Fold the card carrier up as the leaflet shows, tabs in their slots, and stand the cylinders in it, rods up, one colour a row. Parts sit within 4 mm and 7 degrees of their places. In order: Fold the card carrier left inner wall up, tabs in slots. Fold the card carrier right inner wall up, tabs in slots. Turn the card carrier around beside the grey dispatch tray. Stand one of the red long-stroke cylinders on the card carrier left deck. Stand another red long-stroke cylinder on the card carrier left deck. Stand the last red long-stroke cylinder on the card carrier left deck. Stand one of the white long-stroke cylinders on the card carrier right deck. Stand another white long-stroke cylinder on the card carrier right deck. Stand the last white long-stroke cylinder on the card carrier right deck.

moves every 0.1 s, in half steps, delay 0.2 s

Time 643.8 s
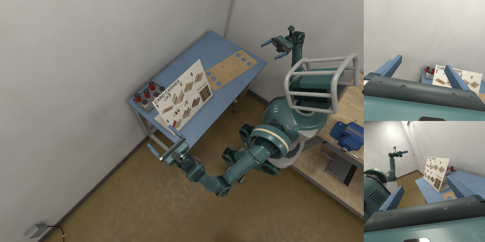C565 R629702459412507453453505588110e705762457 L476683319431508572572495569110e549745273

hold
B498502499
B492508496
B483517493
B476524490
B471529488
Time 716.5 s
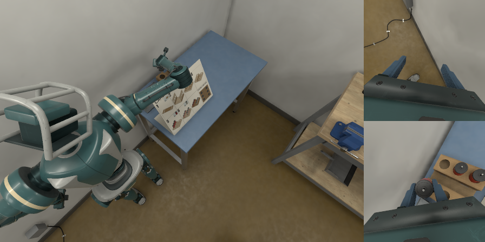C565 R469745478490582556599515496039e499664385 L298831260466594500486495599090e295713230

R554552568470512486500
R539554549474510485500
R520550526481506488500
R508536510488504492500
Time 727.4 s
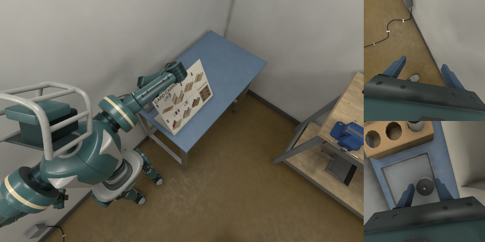C565 R456771427524595522569499427048e494669393 L298831260466594500486495599090e295713230

hold
hold
R500496502500500500493
R501478506500498500504
R504460518502498498500
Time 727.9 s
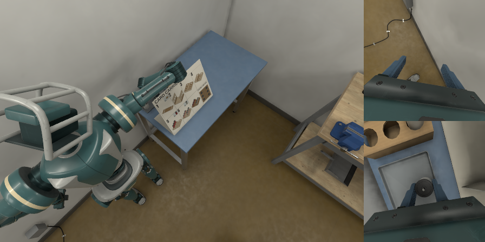C565 R456771427524595522569500427039e494668393 L298831260466594500486495599090e295713230

R514448548503498493500
R529448580504496491500
R539460598503494493500
R549472604501492496500
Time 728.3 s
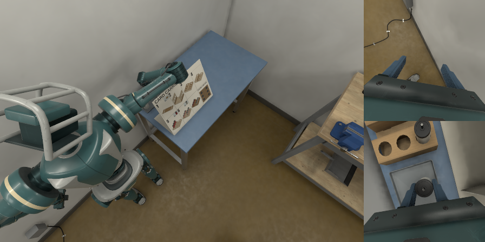C565 R459761437527593524570498429039e496666390 L298831260466594500486495599090e295713230

R556482600500490502500e500508502
R558490590499490506500e500510502
R546506560500492508500
R525520531499494506500
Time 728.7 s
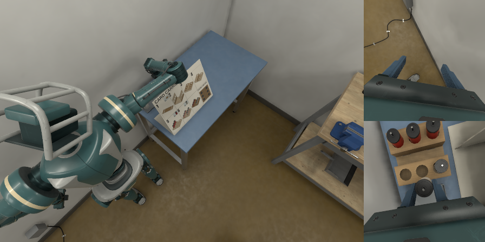C565 R471756458525594525575498433039e495667391 L298831260466594500486495599090e295713230

R511518512
hold
hold
hold
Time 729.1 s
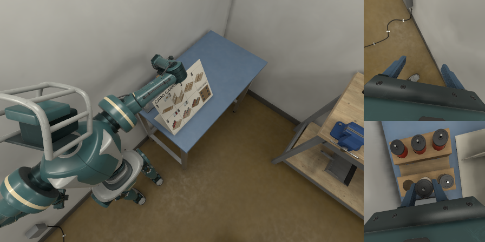C565 R475760462521594525576500435039e495668392 L299831260466594500486495599090e295713230

R500506498
R498514498
R498522498
R500526500
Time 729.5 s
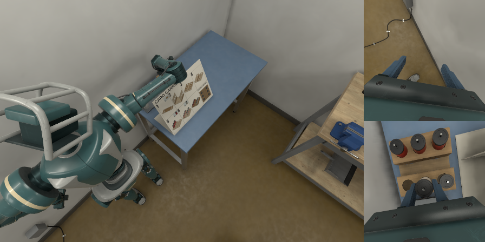C565 R475761462521594525576500436039e494669393 L298831260466594500486495599090e295713230

R502534500
R500538500
R500532498
R500520500
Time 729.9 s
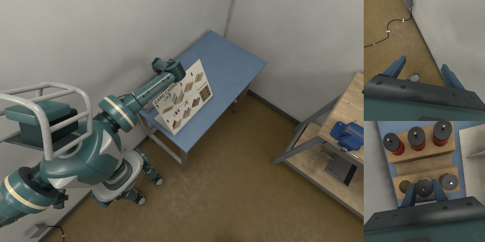C565 R475768462521594525576500435039e492671396 L298831260466594500486495599090e295713230

R500508500
hold
hold
R500500500498500500510
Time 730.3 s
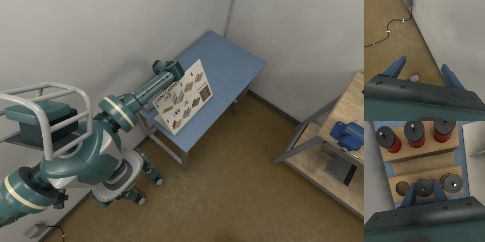C565 R475771462521594525576500435039e491672397 L298831260466594500486495599090e295713230

R500500500498500500509
hold
hold
R500480498
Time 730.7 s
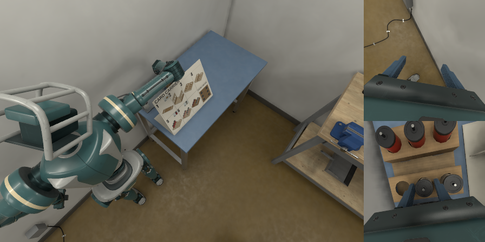C565 R475771462521595524576499435048e491672397 L298831260466594500486495599090e295713230

R500442500
R490424490502504498505
R470434474503512493500
R449458452504518491500e510498488
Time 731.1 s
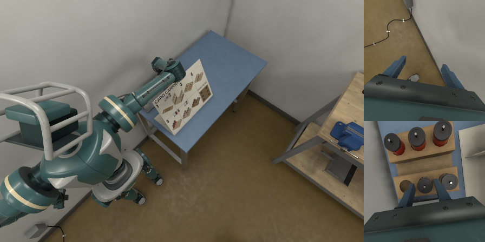C565 R474761461522594524576499435049e494668393 L299831260466594500486495599090e295713230

R434484430504522491500
R427500416505524493500
R427506409503522495500
R430508405500520500500
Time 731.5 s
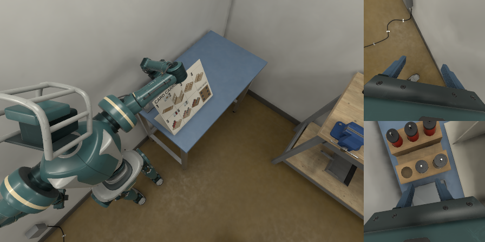C565 R460756447532592524565498424053e494669393 L299831260466594500486495599090e295713230

R435510399498520502500
R441510396497520505500
R442512394496518509500
R451512406494516511500
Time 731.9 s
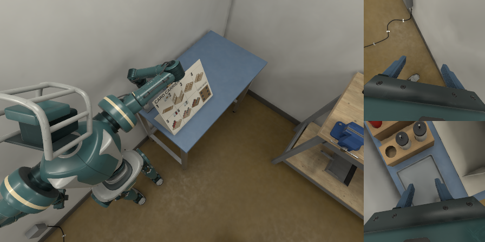C565 R446757427534592519553499415053e491671397 L299831260466594500486495599090e295713230

R467514431494514510500
R481514461495510507500
R493508485
hold
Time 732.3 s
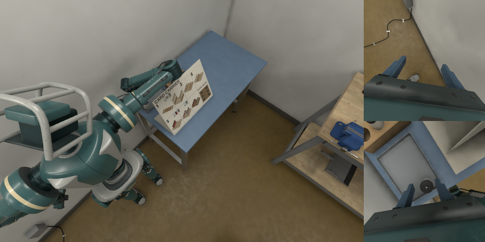C565 R438760412529595514545500411053e489673400 L298831260466594500486495599090e295713230

hold
hold
R498524502
R497548503
R497554503
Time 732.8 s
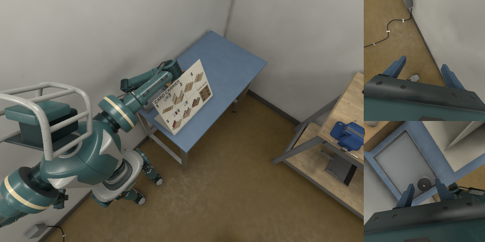C565 R438761411528595514544500410053e488674401 L298831260466594500486495599090e295713230

R498542500500500500481
R500524498
hold
hold
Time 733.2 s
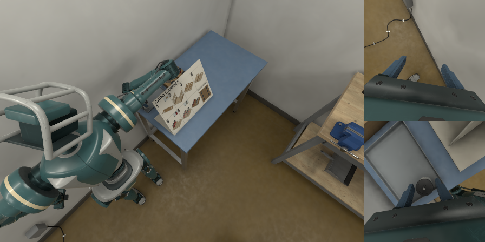C565 R437771412529595513544499410045e484678404 L298831260466594500486495599090e295713230

R500496502
R502478508500492500493
R504458520500484500500
R514450548498468500504
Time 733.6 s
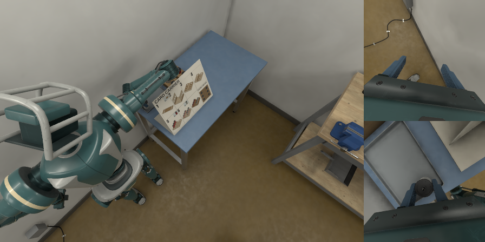C565 R437769412528595514546499411039e485677404 L298831260466594500486495599090e295713230

R527454580496454499500e535468462
R536468601498448498500e533478462
R542480608498448498500
R544486611498448498500
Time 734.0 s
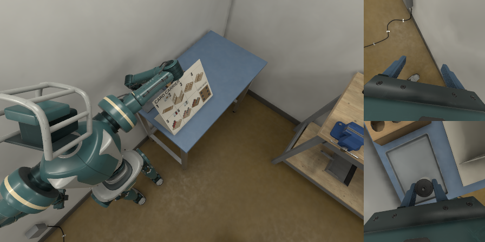C565 R443760427524595520570497429039e492671396 L299831260466594500486495599090e295713230

R547488615500450500500
R547488613502452502500
R548488608502452502500
R547492602504454501500
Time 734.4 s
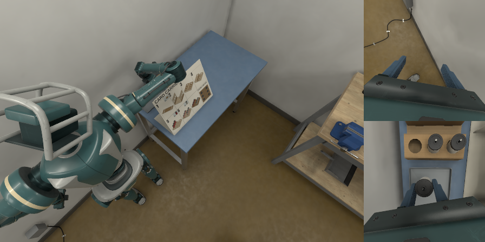C565 R453757452515596525591497459039e494668394 L298831260466594500486495599090e295713230

R543498593505458503500
R529512567505466503500
R517522539503476503500
R505516515502488502500
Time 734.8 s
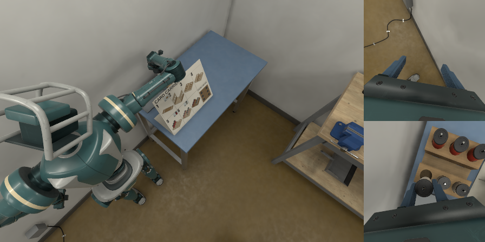C565 R462757471505595531599499488039e492670396 L298830260466594500486495599090e295713230

hold
R500500498
hold
R500502500
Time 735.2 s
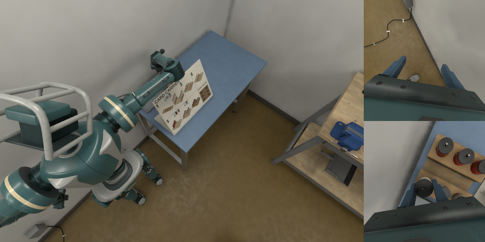C565 R463759472502595532600500493039e492671396 L298831260466594500486495599090e295713230

R498510500
R498518498
R500524498
R500528498
R500534500
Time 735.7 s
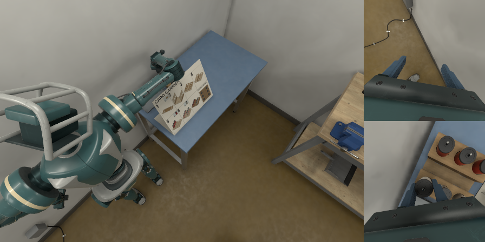C565 R463762472502595532600500493039e491671398 L298831260466594500486495599090e295713230

R500538500
R500532498
R500520500
hold
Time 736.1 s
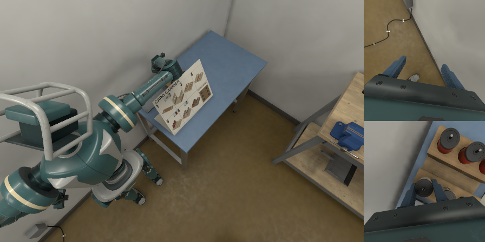C565 R463769472502595532600500493039e489673400 L298831260466594500486495599090e295713230

hold
R498502500500500500510
R498502500500500500509
hold
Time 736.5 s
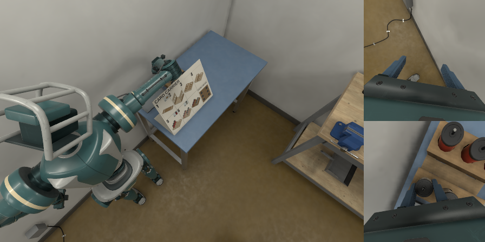C565 R463771472502595532600500493039e488674401 L298831260466594500486495599090e295713230

hold
R502492498
R500460500
R500426500500500500507e525480472
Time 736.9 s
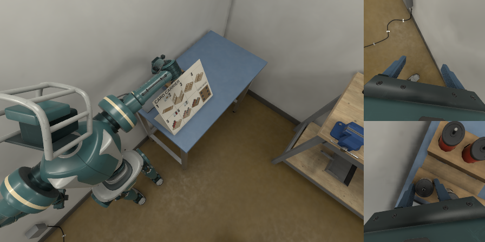C565 R463771472502595532600500493048e488674401 L298831260466594500486495599090e295713230

R505404497e531476463
R510400492500500500520e532476458
R519408484
R524418480
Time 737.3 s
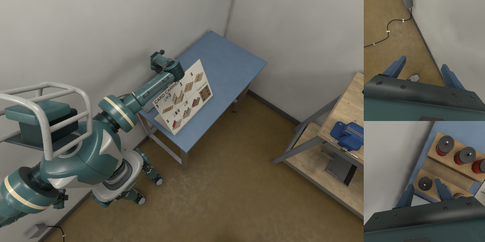C565 R463758472502595532600500493055e492670395 L298831260466594500486495599090e295713230

R522438481
R515460486
R507482494
R502494500
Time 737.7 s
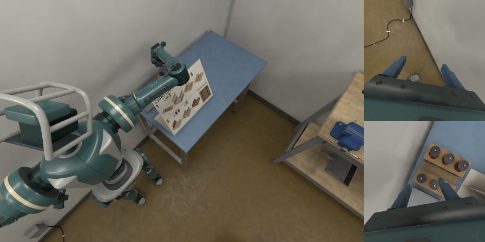C565 R468739468502595532600500493070e499664385 L299831259466594500486495599090e295713230

R500500500
hold
hold
hold
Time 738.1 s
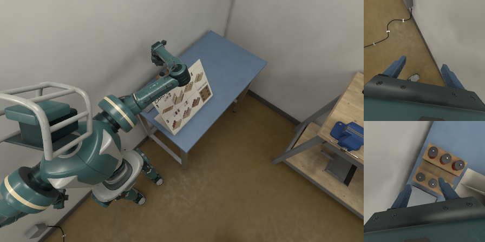C565 R468738467502595532600500493070e499664385 L299831260466594500486495599090e295713230

hold
hold
hold
hold
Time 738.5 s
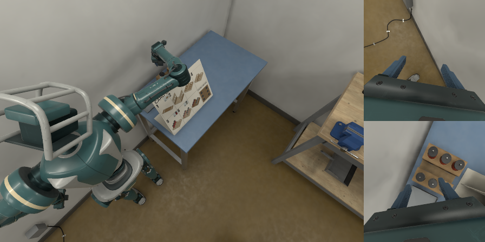C565 R468738467502595532600500493070e499664385 L298831260466594500486495599090e295713230

hold
hold
hold
hold
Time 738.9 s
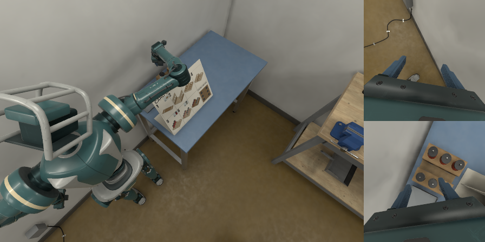C565 R468738467502595532600500493070e499664385 L298831260466594500486495599090e295713230

done
